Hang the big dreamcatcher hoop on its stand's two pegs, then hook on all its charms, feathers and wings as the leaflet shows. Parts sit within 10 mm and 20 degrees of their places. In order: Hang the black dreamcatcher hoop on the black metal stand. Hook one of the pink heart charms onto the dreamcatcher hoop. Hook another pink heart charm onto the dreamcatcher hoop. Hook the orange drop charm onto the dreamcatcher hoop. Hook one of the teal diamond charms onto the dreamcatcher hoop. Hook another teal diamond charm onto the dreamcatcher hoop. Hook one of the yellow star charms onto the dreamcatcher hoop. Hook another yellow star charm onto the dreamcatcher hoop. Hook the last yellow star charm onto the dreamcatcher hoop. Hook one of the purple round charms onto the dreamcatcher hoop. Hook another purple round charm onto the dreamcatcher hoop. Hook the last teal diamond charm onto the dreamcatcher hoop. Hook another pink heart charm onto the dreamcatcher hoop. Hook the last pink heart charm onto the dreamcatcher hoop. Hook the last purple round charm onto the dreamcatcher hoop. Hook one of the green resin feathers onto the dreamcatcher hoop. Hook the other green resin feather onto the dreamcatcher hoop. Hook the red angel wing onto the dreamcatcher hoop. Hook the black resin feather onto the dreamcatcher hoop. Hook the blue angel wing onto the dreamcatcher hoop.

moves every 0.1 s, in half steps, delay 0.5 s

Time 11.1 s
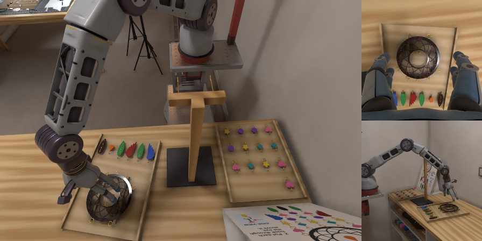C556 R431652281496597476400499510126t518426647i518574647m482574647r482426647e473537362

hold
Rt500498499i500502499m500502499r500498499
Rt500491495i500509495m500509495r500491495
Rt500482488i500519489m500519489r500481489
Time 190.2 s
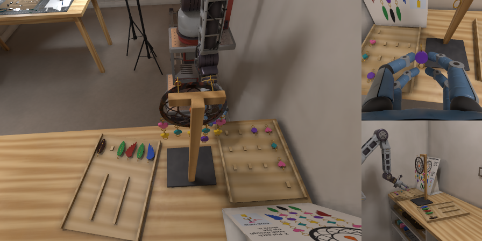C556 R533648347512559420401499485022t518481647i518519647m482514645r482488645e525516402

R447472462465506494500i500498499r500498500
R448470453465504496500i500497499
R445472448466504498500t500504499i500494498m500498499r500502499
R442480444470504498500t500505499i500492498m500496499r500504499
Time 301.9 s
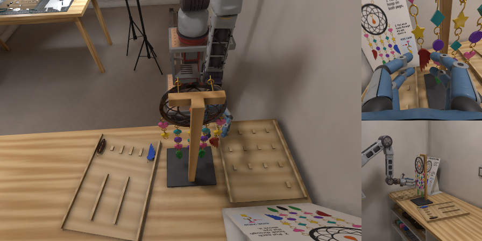C556 R533635330497519402401516506034t519475646i518525646m482525646r482475646e534529394

R484504501504502499500t500501500i500499500m500498500r500502500
R465508502508504500500t500505499i500494499m500493499r500507499
R438512504515506500500t500503500i500498500m500498500r500503500
R422518504521506502500i500498500m500498500r500502500
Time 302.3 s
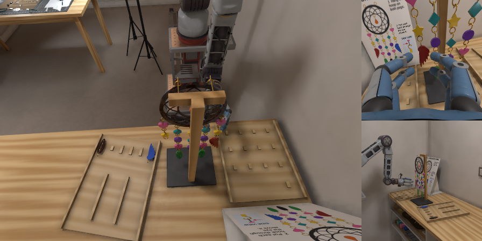C556 R533634334497519402401516506034t519475646i518525646m482525646r482475646e534528394

R413528509525508501500t500504499i500494498m500494498r500506498
R414534513528510502500t500502501i500499501m500498501r500501501
R414536513530510502500t500501500i500499500m500498500r500502500
R412534507530512502500t500504499i500495499m500494499r500506499
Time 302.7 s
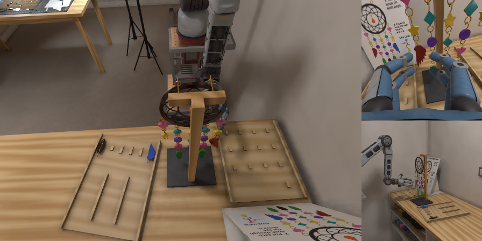C556 R528636335496522403402516508029t519477646i518523646m482522646r482478646e529526395

R409534502527512500500t500501500i500501500m500500501r500500501
R407530496525512501500t500499501i500500501m500502501r500498501
R406528493525512501500
R407524488525510501500i500501501
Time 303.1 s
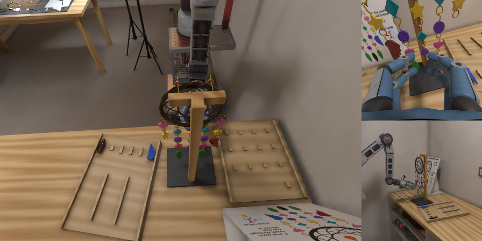C556 R510642337490539409402512516023t519480646i518520646m482519646r482481646e515522397

R405520489525508501500
R405516491527506500500
R408516494530504502500
R412518497532502501500
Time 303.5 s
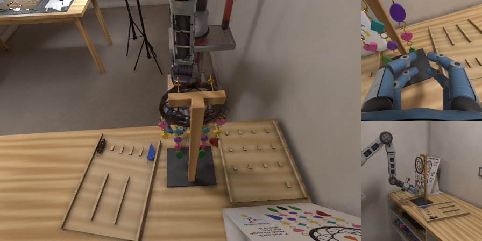C556 R491649337482555419404508526023t519481647i518520646m482518647r482482647e502520400

R418520499531500499500
R423522502531498499500
R427520501531496499500
R434518501531494499500
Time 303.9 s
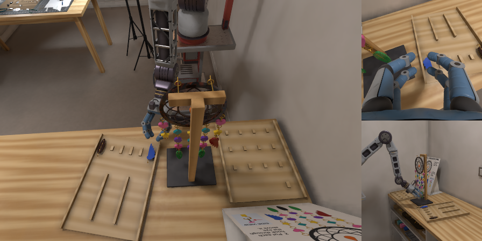C556 R471654335478569431405502532024t519480647i518520647m482520647r482480647e492520403

R442514501529496500500
R446512501525496499500
R449510503522496498500
R442506507524494497500
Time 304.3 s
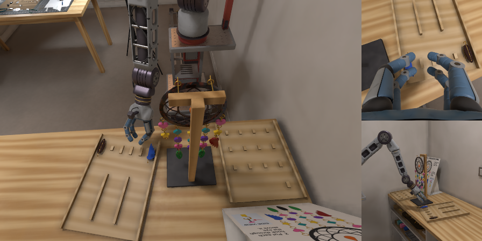C556 R454659336479583448405495531024t519480647i518520647m482520647r482480647e483522405

R434504509529494498500
R426506512532494497500
R424506512532494497500
R420508513530494497500
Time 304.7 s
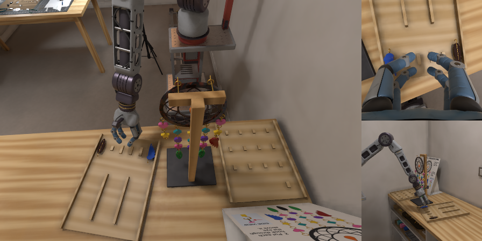C556 R443662337481592465404490526024t519480647i518520647m482520647r482480647e477526404

R422516511529496498500
R434534495523498499500
R452550479513498500500
R477552478504498501500
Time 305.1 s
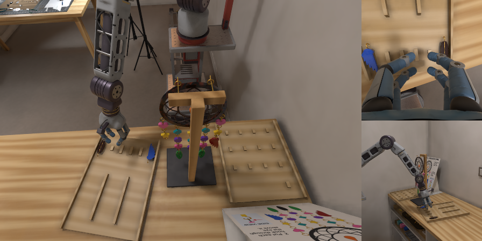C556 R429663339485597483403488520024t519480647i518520647m482520647r482480647e470533403

R494542485
R502522491
R501508496
hold
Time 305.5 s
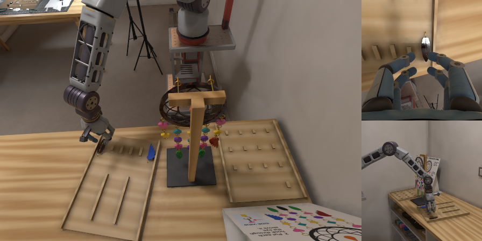C556 R414668340487599501402487515024t519480647i518520647m482520647r482480647e463548399

hold
R500504500
R498510501
R498512501
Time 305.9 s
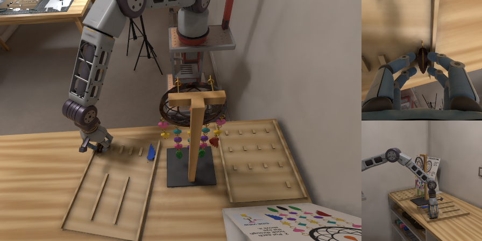C556 R412675337487599502402486514024t519480647i518520647m482520647r482480647e462554397

R500512500
R500508500
R500506500
hold
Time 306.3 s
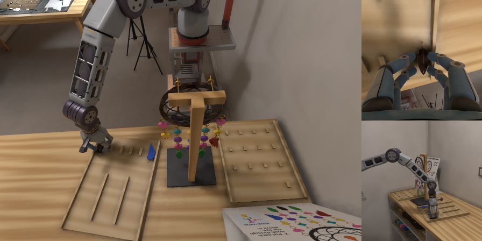C556 R412677337486599501402486514024t519480647i518520647m482520647r482480647e462554397

Rm500501500
hold
hold
R501500502
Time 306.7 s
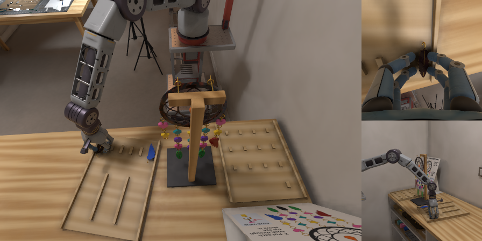C556 R412678337486599501402486514024t519480647i518520646m482519647r482480647e461556397

R502500501
R502498499
R504496499
hold
hold
